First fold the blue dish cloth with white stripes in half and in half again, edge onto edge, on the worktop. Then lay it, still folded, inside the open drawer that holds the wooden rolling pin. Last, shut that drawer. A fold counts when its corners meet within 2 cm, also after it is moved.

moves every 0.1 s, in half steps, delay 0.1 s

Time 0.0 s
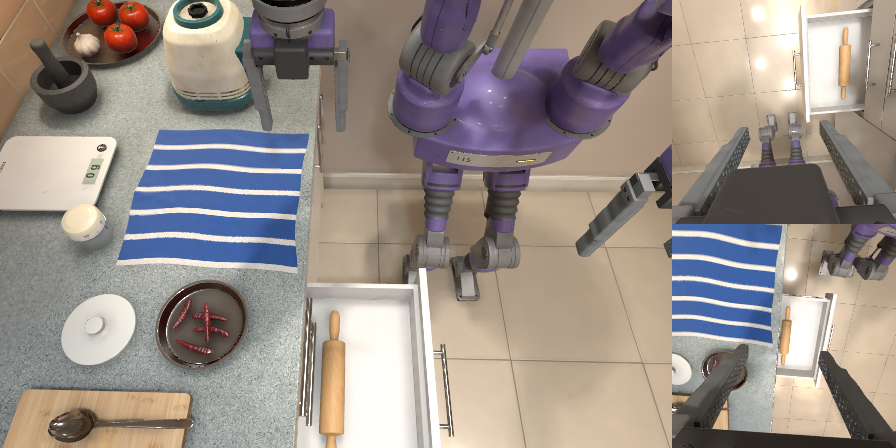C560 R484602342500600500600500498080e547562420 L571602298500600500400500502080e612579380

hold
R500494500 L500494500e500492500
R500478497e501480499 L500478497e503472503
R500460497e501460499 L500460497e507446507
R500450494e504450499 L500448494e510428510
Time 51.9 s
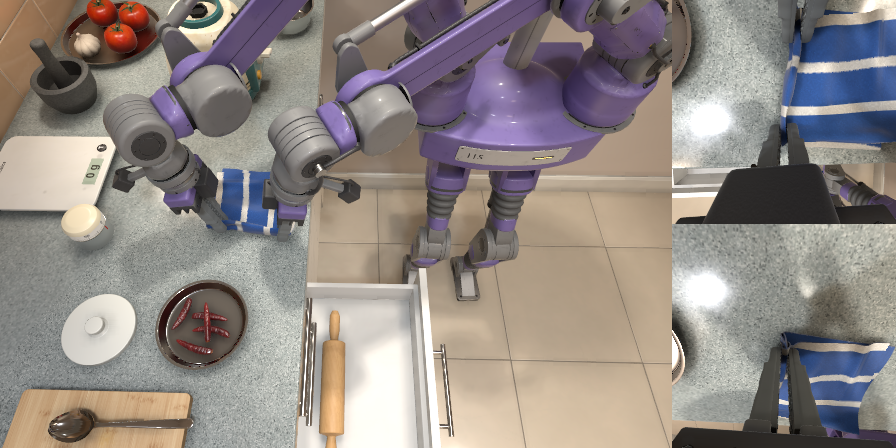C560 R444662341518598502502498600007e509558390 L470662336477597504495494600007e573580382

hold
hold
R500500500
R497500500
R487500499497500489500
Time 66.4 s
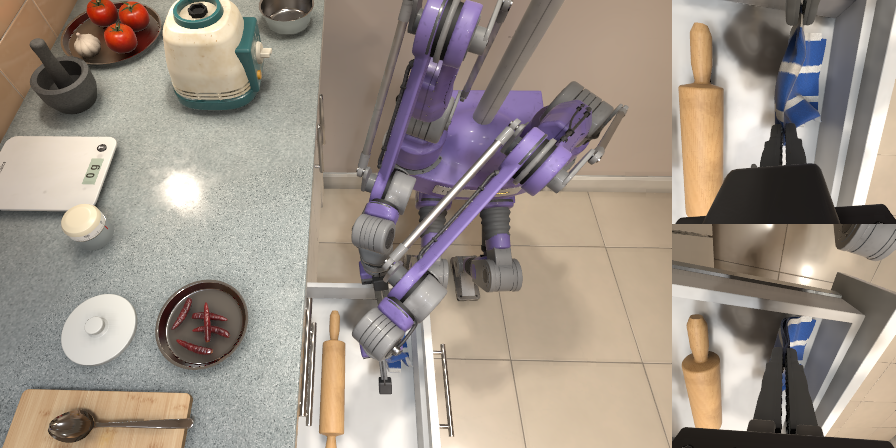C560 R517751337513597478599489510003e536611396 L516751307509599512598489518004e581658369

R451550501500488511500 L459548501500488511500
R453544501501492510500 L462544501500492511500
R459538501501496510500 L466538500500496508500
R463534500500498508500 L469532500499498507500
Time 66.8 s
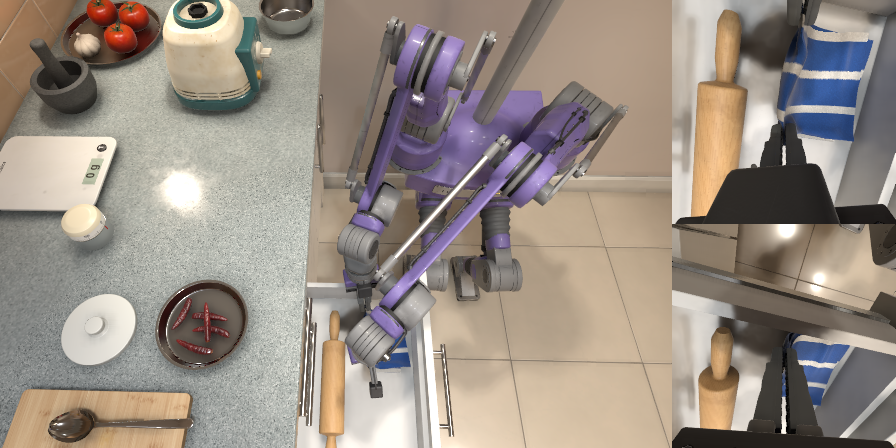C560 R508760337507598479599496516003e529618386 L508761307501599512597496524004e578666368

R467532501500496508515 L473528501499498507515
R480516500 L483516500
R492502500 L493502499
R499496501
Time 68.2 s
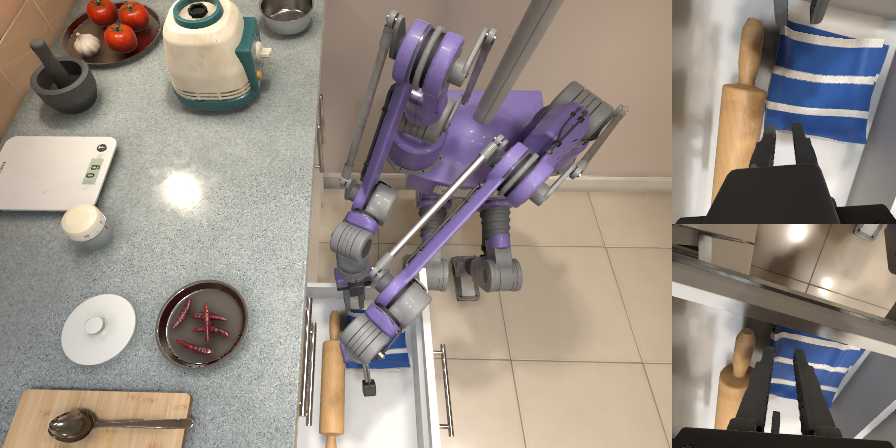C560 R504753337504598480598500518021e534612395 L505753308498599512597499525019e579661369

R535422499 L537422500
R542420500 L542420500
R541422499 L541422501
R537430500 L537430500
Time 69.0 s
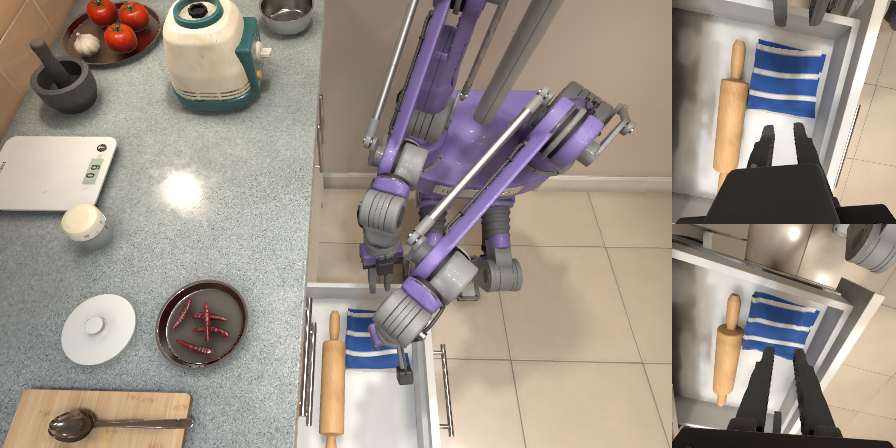C560 R517726337504598479598500518021e547604423 L518726307498599512597499525022e590641373

hold
R514502486499516501500 L535484493500488500506
R530504473497530503500 L568468486500476500512
R538504465497536503500 L589458482500472500500
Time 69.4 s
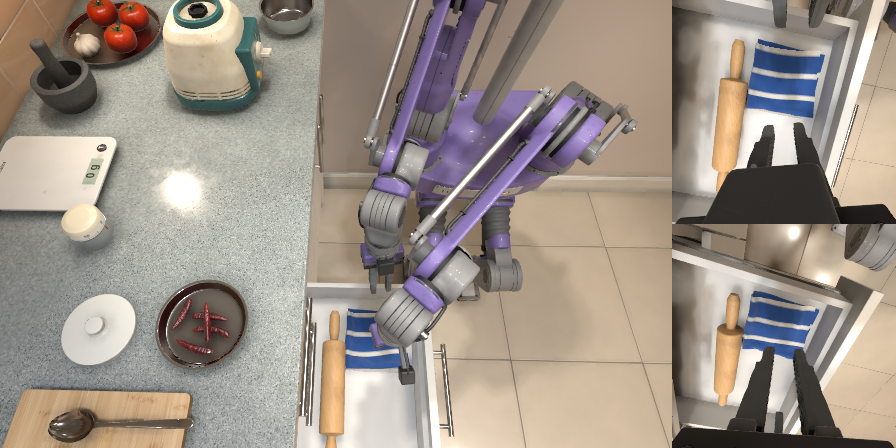C560 R519727335502598479599500510021e546604422 L523724306498599512595499531027e595636374

R537504466496536501500 L592458482500470500506
R537504466496538501500 L593458483500470500500
R538504467497538503500 L593458486500470500506
R538504465497538503500 L595458490501470499500
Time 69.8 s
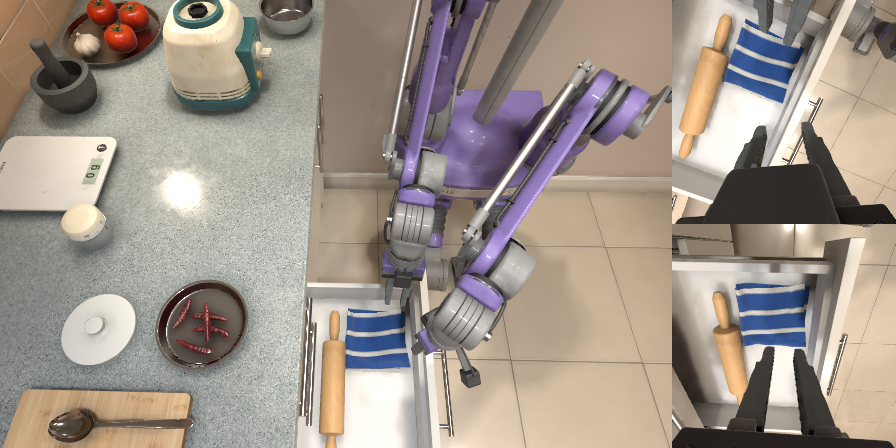C560 R527728328494597477599502483021e544604419 L542715303495599511586499551045e607626378

R537504463496538501500 L595462493501468499506
R538504465496538501500 L591468497500468500500
R538504467497538503500 L585470500500466500505
R538504467497538503500 L583472501500464500500
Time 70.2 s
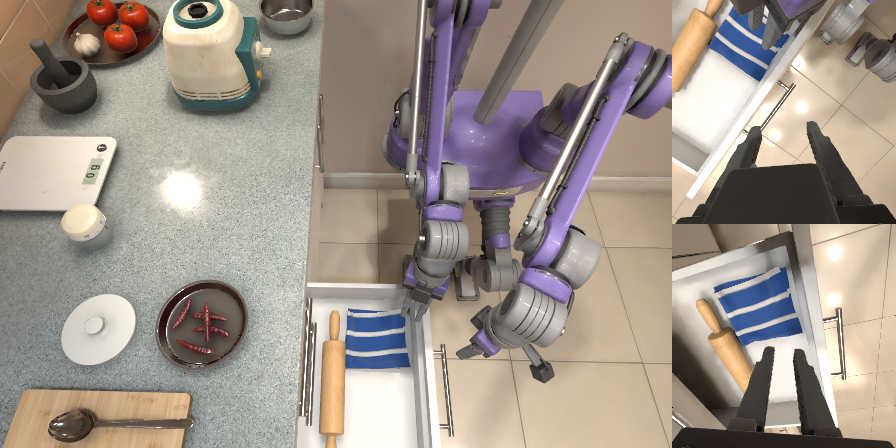C560 R535728320485596477590504457021e544606412 L562707302492599509572499570056e617618385

R537504466496538501500 L585474506501464499505
R537504466496538501500 L588476509501466499500
R538504467497538503500 L588476509499466499506
R538504467497538503500 L589476510499466499500
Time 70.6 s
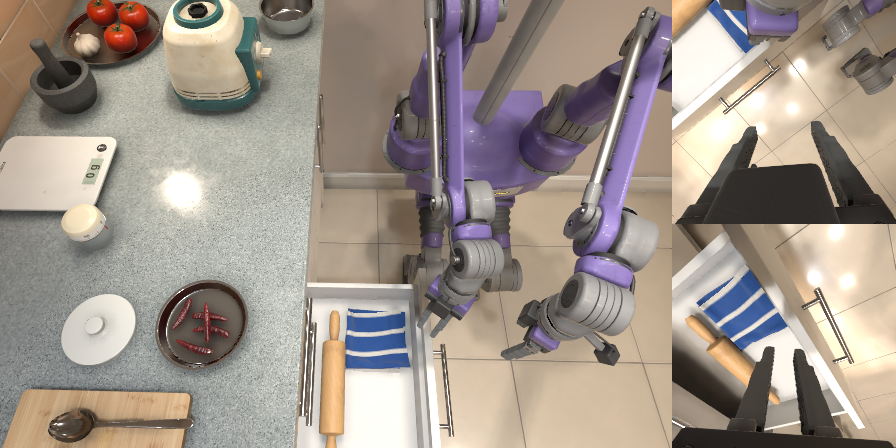C560 R543729313477595480575504433021e545608403 L580702303490599508551499586067e625612393

R534504472496538501500 L586476510500466500503
R527504476496538501500 L574480509501470499500
R520506480497538503500 L557484506501478499500
R521514479497538503500 L531490503500488500500
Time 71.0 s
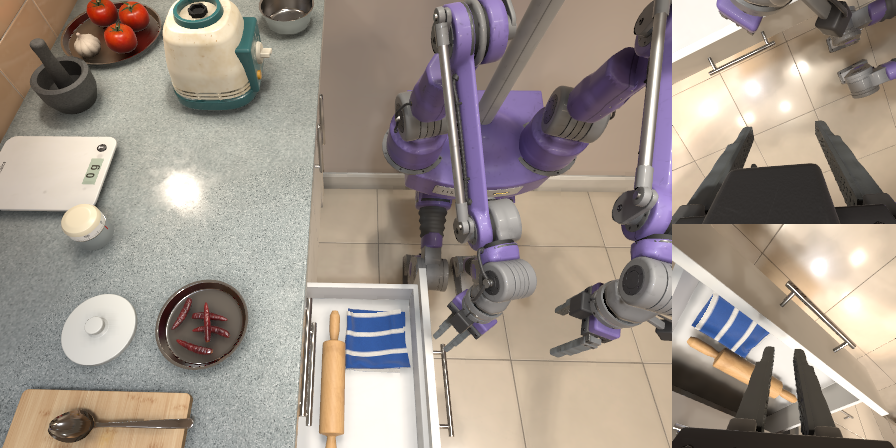C560 R549730307471594485553503415021e548612395 L597697305489599505530499595070e629609400

R521522476497538503500
R514542475497538503500
R503558475496538501500 L500502500
R494564477496538501500
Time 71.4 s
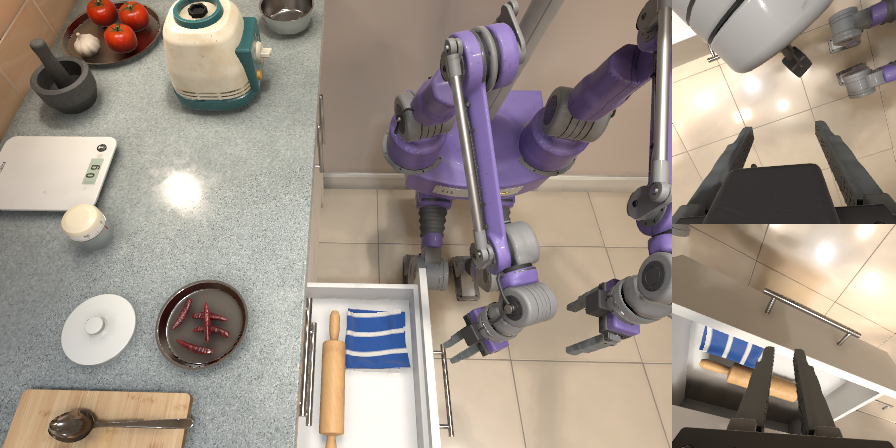C560 R553737302465593492527502404021e552619383 L600696305488599504527499596070e629609401

R489560483497536503500
R487552490499532501500
R490542493499526501500
R496524496499516501500
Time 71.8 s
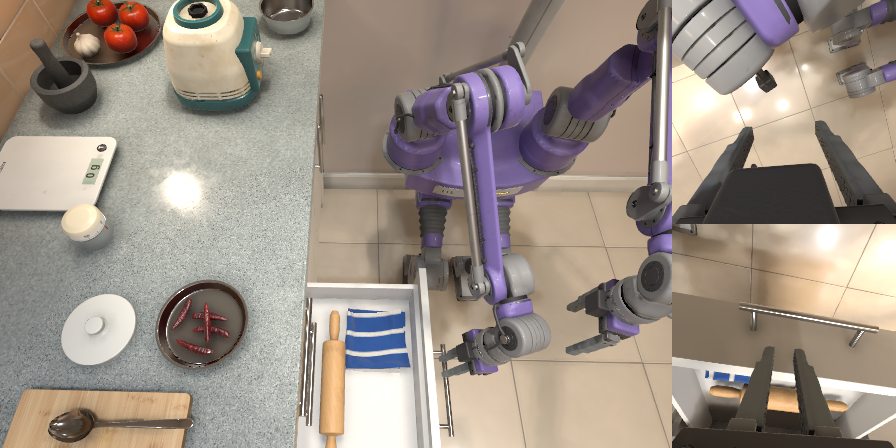C560 R551749299463593500502500400021e554628373 L600696305489599504527499596070e629609401

hold
hold
hold
R496500501500498500500
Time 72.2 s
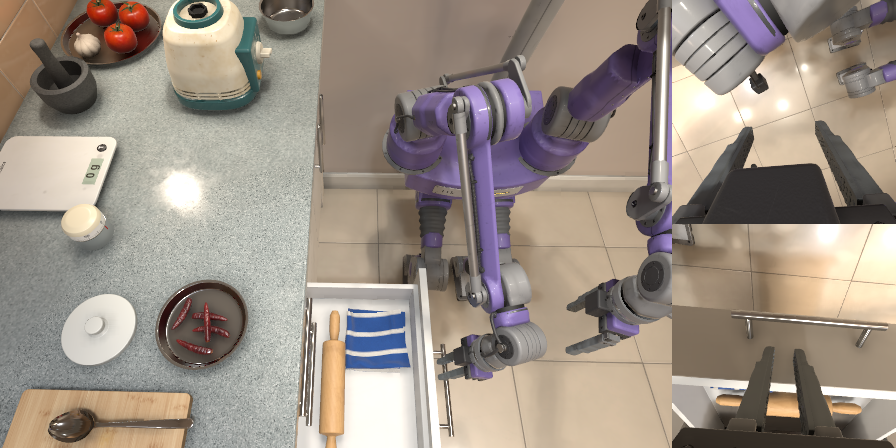C560 R550751299462593501497500400021e554628372 L600696305489599504527499596070e629609401

R489500503
R482500501500498500500
R475500500
R469500500500500503500
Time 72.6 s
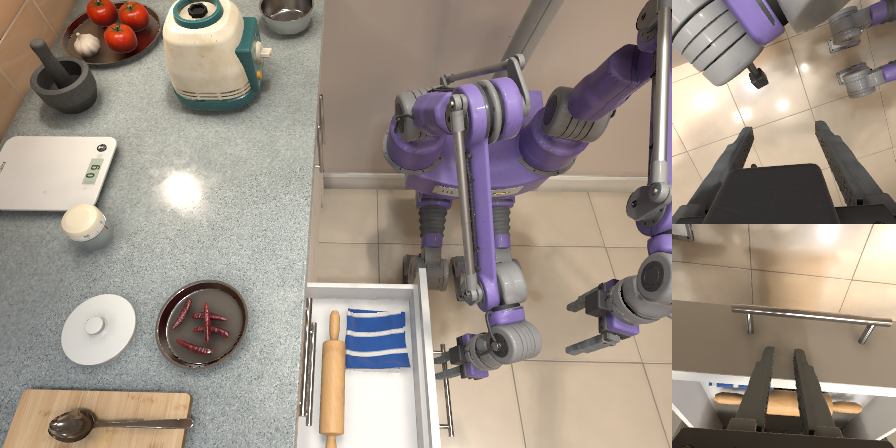C560 R547751299463593500499500400022e553628373 L600696305489599504527499596070e629609401

R459500501500500508500
R453500501500500511500
R449500500500500511500
R446502500501500513500
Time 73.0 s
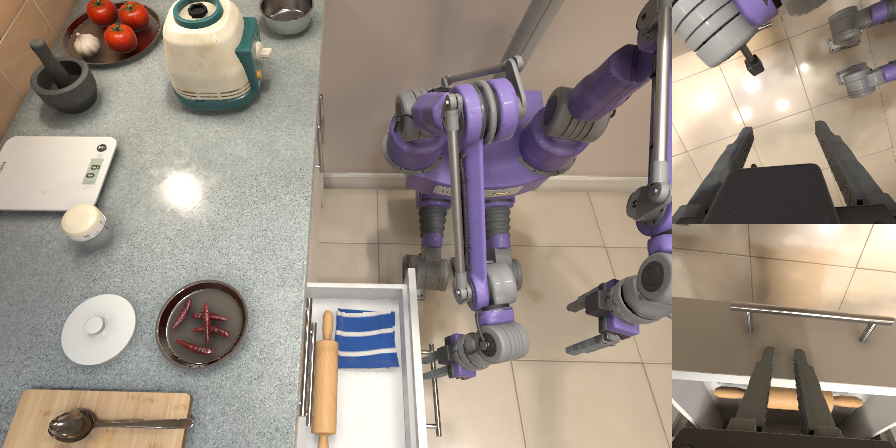C560 R540751299458591500499500400022e551628372 L600696305489599504527499596070e629609401

R446502500501500513500
R449502500500500511500
R451500499500500511500
R453500499500498511500
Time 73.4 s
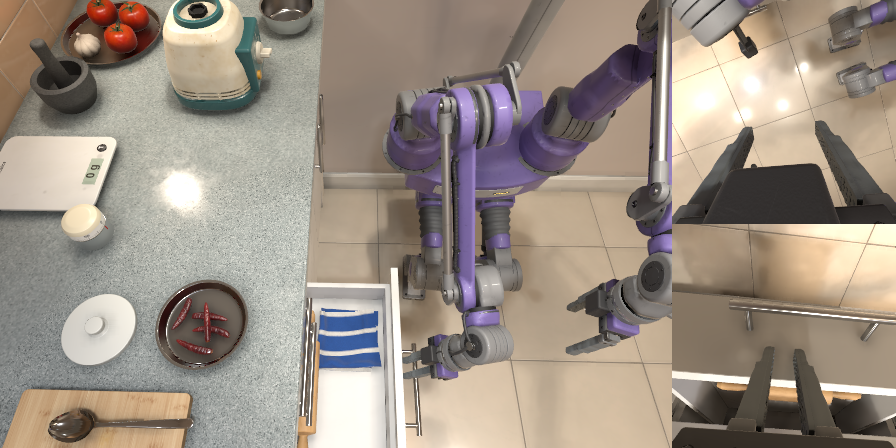C560 R528751299450586501498500400022e549629371 L600696305489599504527499596070e629609401

R452502500500498511500
R455502500499500510500
R455502500499500510500
R458502500501500510500
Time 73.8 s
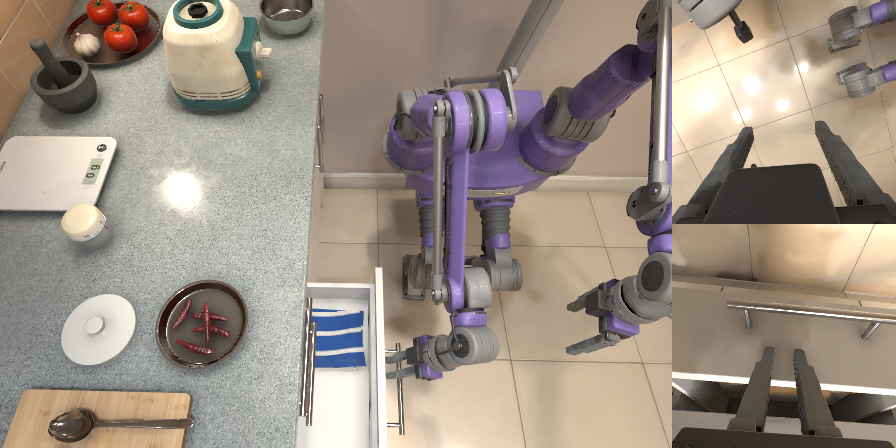C560 R519752299443582500499500400022e547630370 L600696305489599504527499596070e629609401

R458502500501500510500
R460500500500500508500
R459500501500500508500
R460500500500500508500
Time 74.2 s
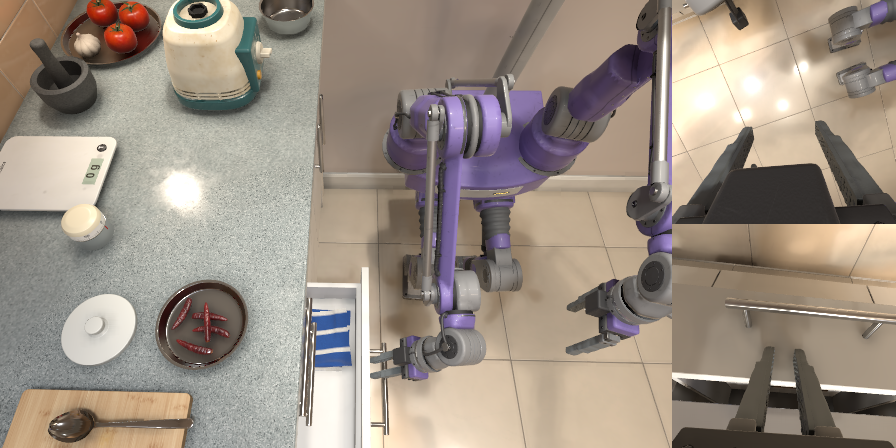C560 R511752299439579501499500400021e546632368 L600696305489599504527499596070e629609401

R460500500500500508500
R463500500500500508500
R463502500500500508500
R466502500500498508500
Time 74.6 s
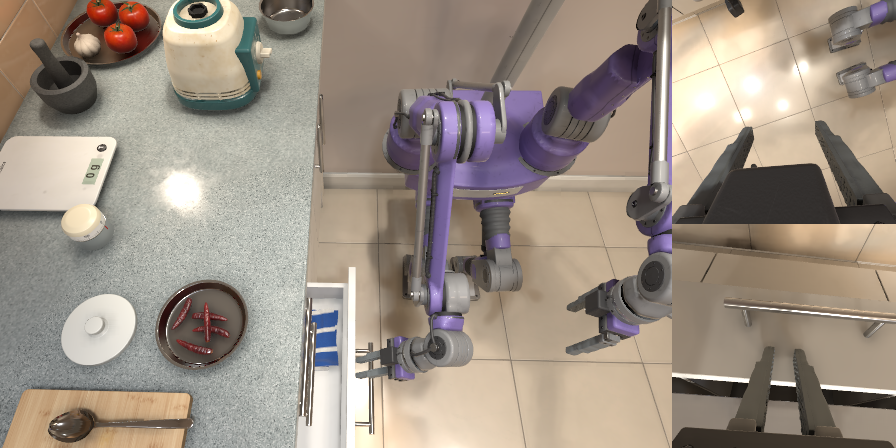C560 R503752300434575501498500400022e544634367 L600696305489599504527499596070e629609401

R466502500500498508500
R466502500500500508500
R466500500500500508500
R469500500500500506500
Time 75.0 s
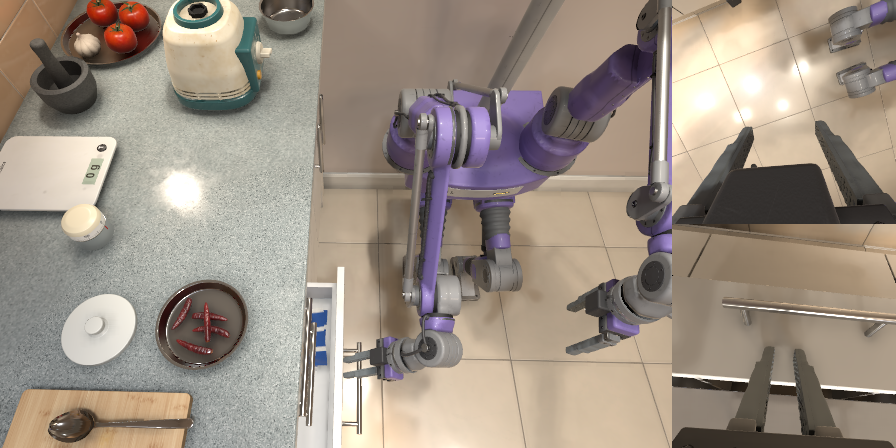C560 R496752300429570501499500400022e542635365 L600696305489599504527499596070e629609401

R472500500500500506500
R472502500500500506500
R472502500500500506500
R472502500500500506500
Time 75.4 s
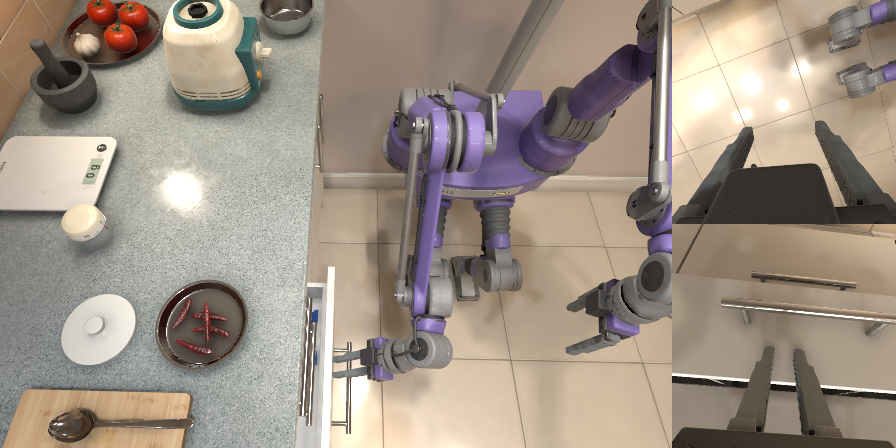C560 R490752300426568501498500400022e540637364 L600696305489599504527499596070e629609401

R473502499500500506500
R475502500500500506500
R476502499500498506500
R476500499500498506500
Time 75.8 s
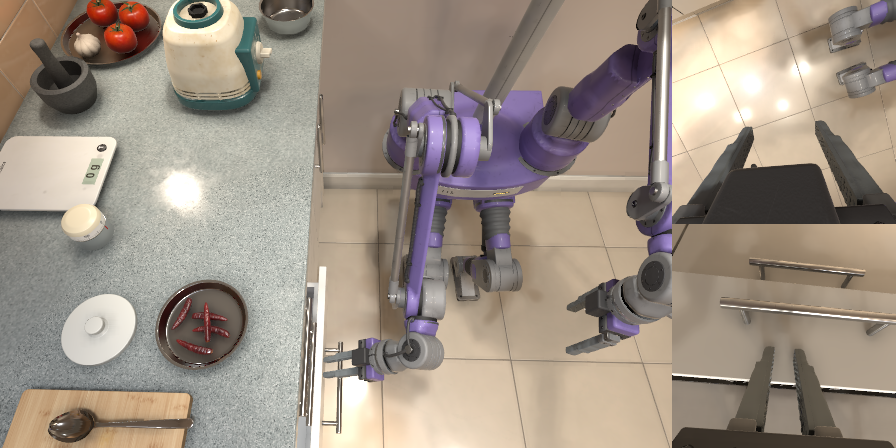C560 R485752300423564501499500400022e539638363 L600696305489599504527499596070e629609401

R477500500499500504500
R479500499499500504500
R480502500500500506500
R480502500
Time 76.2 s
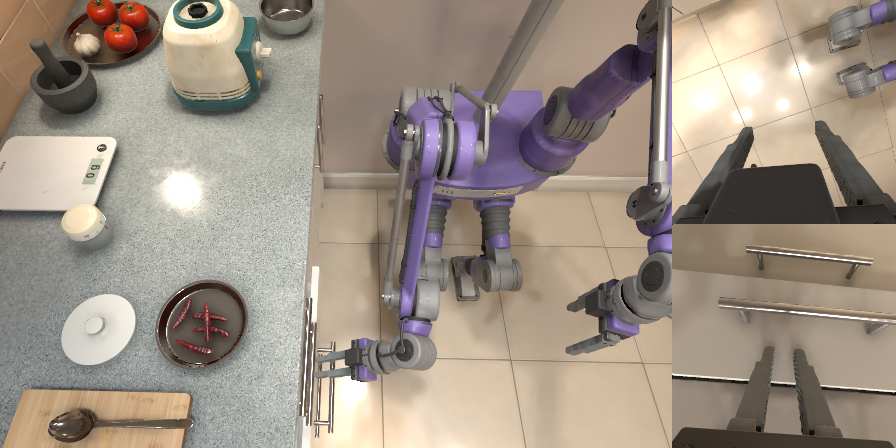C560 R481752300421561501499500400022e538640362 L600696305489599504527499596070e629609401

R482502499500500503500
R483500500500500503500
R484502499500500503500
R484502499500498503500
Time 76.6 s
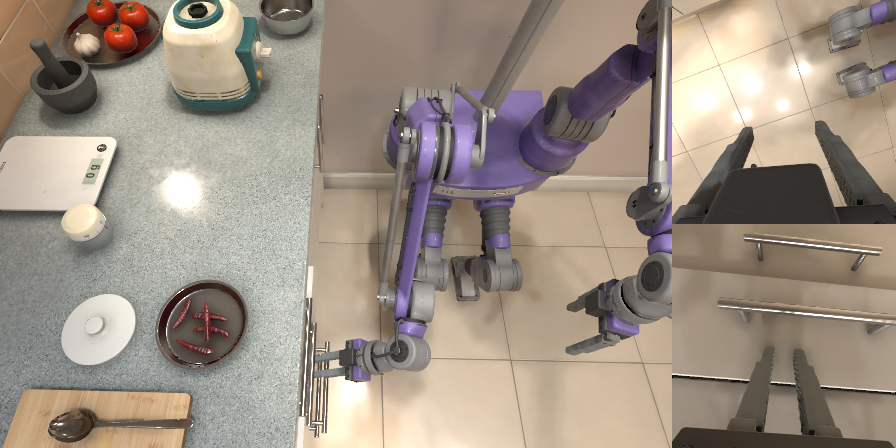C560 R478752300420560501498500400022e537640362 L600696305489599504527499596070e629609401

R486502500500498503500
R486500500500500503500
R489500500500500503500
hold
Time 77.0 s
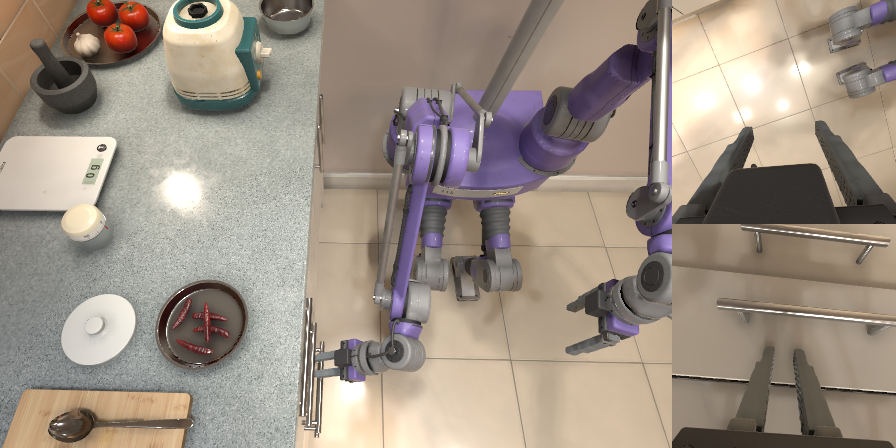C560 R474752300419558501499500400021e536641361 L600696305489599504527499596070e629609401

hold
hold
hold
hold
